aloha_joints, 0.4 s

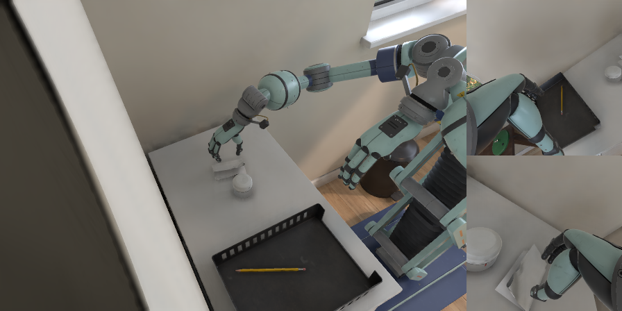R joints 51 48 -36 83 44 -73 27, 666 -395 63, 1 0 -100, 99 -14 1, 53, tips 15 13 125, 21 81 125, 4 81 125, -12 81 122. L joints 100 17 -67 105 67 -109 79, 503 -3 315, 0 0 -100, -100 0 0, 96, tips 15 12 123, 21 -106 124, 4 -106 125, -13 -107 122. Torso joints 408. Camera 917 274 844, -25 -62 -74, -89 44 -7
[1.753, 0.296, -1.175, 1.837, 1.174, -1.906, 1.381, 1.00, 0.015, 0.012, 0.123, 0.021, -0.106, 0.124, 0.004, -0.106, 0.125, -0.013, -0.107, 0.122, 0.890, 0.831, -0.632, 1.457, 0.771, -1.274, 0.473, 0.55, 0.015, 0.013, 0.125, 0.021, 0.081, 0.125, 0.004, 0.081, 0.125, -0.012, 0.081, 0.122, 0.408]

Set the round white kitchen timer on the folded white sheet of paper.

[1.754, 0.296, -1.175, 1.838, 1.173, -1.906, 1.382, 1.00, 0.015, 0.012, 0.123, 0.021, -0.106, 0.124, 0.004, -0.106, 0.125, -0.013, -0.107, 0.122, 0.940, 0.816, -0.631, 1.474, 0.773, -1.339, 0.482, 0.55, 0.015, 0.013, 0.124, 0.021, 0.081, 0.125, 0.004, 0.081, 0.125, -0.012, 0.081, 0.122, 0.408]
